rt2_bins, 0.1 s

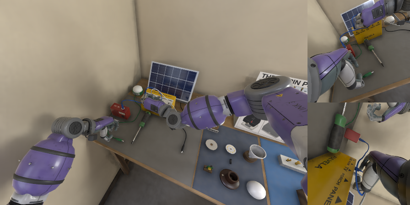R 601 -146 121, 95 -26 -17, 28 96 6, 13, tips 18 27 107, 17 67 107, 7 43 74, -10 40 66. L 474 78 45, -12 -17 -98, -81 58 0, 12, tips 17 -28 106, 18 -66 108, 6 -43 74, -10 -40 66. Base. Camera 135 -23 575, 66 -19 -72, -28 -96 0

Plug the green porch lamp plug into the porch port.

0 116 132 132 126 134 124 247 128 132 126 128 126 126 128 127 127 128 128 127 128 128 128 128 128 128 223 128 128 128 128 128 128 128 128 128 128 128 128 128 128 128
